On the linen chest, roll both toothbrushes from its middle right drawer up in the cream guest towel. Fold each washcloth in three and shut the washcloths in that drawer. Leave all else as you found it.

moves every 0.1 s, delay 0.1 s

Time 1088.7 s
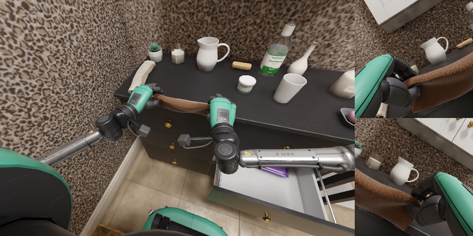C551 R527587338500569572518429568006t516540622i520561625m504561624r488557622l473559609e602548265 L481590352542569559475571434005t517458622i521439625m504439625r487443622l473442609e388572256 E518542

R502489505488501504500r500499500 L502488504489500504500
R501489505489501503500 L502489504489500504500i499517494
R501489504489501503500m500493497l500499500e503486500 L501490504489499504500
R501490504489500504500t503525488e502485500 L501490504488499504500r500501500
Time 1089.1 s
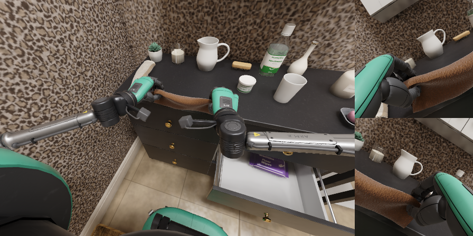C551 R527583339497580560521442579006t516540623i520560625m504560624r488557622l473559609e604543264 L482586354538580547472558424004t517458622i521439625m504439624r487443622l473442609e383555269 E518542

R502491504488501504500 L501491504488500504500t502477489m500507497
R502492504488501503500 L501492504489500504500
R501492504489501503500 L501493503489499504500l500501500
R501493503489501504500 L501494503488499504500m501507498
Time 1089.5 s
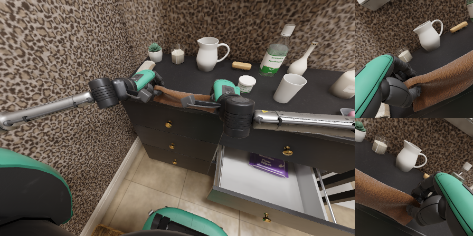C550 R528580340493589546524457587005t516540623i520560625m504560624r488557622l473558609e605538264 L482583355532588534469544415005t517459622i521440625m504439624r487444622l473442609e384548276 E518542

R501494503489501504500r500499499 L501494502488499503500
R502494503489501504500i500484495 L501494502488499503500
R501494503489501504500 L501495502488499503500t502476488i499517494m500507497
R501494502489501504500 L501495503489499503500
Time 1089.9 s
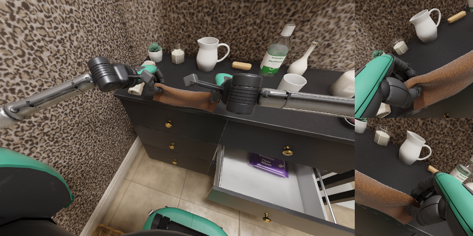C550 R528578341489594531528473592005t516539623i521559625m504560624r488556621l473558609e604536265 L482581356527594519469527409004t517459623i522440625m504440624r487444622l473443609e387552281 E518542

R500495502489501504500t503527487i499485494m500493498r500499500l500499500 L501496503489499503500t502475488
R501496503489501504500i499485494e497492503 L500496502489499503500r500501500
R501497503489501504500 L500497502489499503500
R501497502491501503500t503528487i499485494 L500497502490499503500m500507498l500501500
